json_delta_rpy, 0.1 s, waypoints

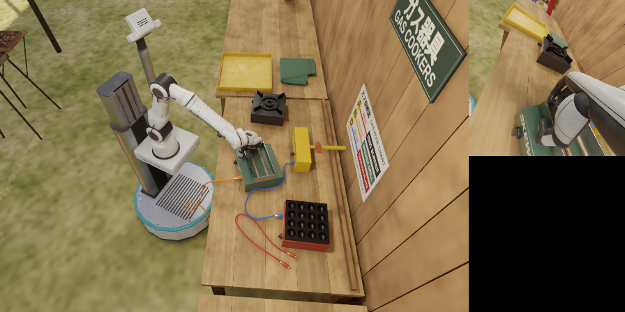R 525 158 909, -1 0 -100, 2 100 0, 32, tips 23 28 159, 22 102 161, 9 62 106, -14 57 94, -30 55 85. Base. Camera 984 -761 2212, -31 52 -80, 88 48 -2

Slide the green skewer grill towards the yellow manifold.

{"arm": {"position": {"x": 3.7, "y": -2.2, "z": 0.9}, "rotation": {"roll": -0.2, "pitch": -0.3, "yaw": 0.2}, "grip": 0.13, "thumb": {"thumb_x": -4.0, "thumb_y": 7.0, "thumb_z": -1.0}, "index": {"index_x": 1.0, "index_y": -14.8, "index_z": -5.4}, "middle": {"middle_x": 0.0, "middle_y": 0.0, "middle_z": 0.1}, "ring": {"ring_x": -0.1, "ring_y": 0.0, "ring_z": 0.1}, "little": {"little_x": 0.4, "little_y": 0.0, "little_z": 0.1}}, "base": {"forward": 0.2, "left": 0.1, "turn_left": 0.0}}
